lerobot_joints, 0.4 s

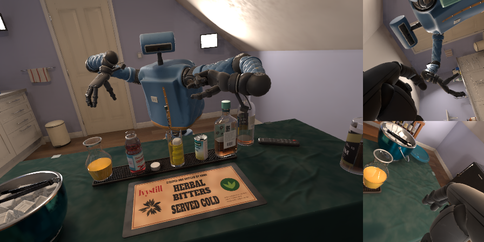R joints 125 15 -88 98 -104 90 -98, 563 1 1018, 0 0 -100, 100 0 0, 96, tips 17 -13 122, 29 106 123, 6 107 125, -18 107 121. L joints -18 108 13 63 23 106 14, 492 478 1081, 64 -75 -19, 67 66 -34, 44, tips 17 -5 121, 27 -88 122, 6 -44 74, -13 -40 67. Torso joints 217. Camera 1030 834 1218, -74 -57 -37, -58 81 -9
{"right_j1.pos": 124.6, "right_j2.pos": 15.5, "right_j3.pos": -88.4, "right_j4.pos": 97.8, "right_j5.pos": -104.3, "right_j6.pos": 89.6, "right_j7.pos": -97.8, "right_grip.pos": 100, "right_thumb_x.pos": 16.8, "right_thumb_y.pos": -12.6, "right_thumb_z.pos": 122.0, "right_index_x.pos": 29.1, "right_index_y.pos": 105.9, "right_index_z.pos": 123.5, "right_middle_x.pos": 5.6, "right_middle_y.pos": 106.9, "right_middle_z.pos": 124.6, "right_ring_x.pos": -18.0, "right_ring_y.pos": 106.8, "right_ring_z.pos": 121.1, "left_j1.pos": -17.8, "left_j2.pos": 107.8, "left_j3.pos": 13.0, "left_j4.pos": 63.3, "left_j5.pos": 22.9, "left_j6.pos": 105.9, "left_j7.pos": 14.5, "left_grip.pos": 46, "left_thumb_x.pos": 16.9, "left_thumb_y.pos": -4.9, "left_thumb_z.pos": 121.0, "left_index_x.pos": 27.4, "left_index_y.pos": -87.6, "left_index_z.pos": 122.1, "left_middle_x.pos": 5.6, "left_middle_y.pos": -43.9, "left_middle_z.pos": 74.5, "left_ring_x.pos": -13.1, "left_ring_y.pos": -40.2, "left_ring_z.pos": 66.7, "t1.pos": 216.5}

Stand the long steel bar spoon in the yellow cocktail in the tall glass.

{"done": true}
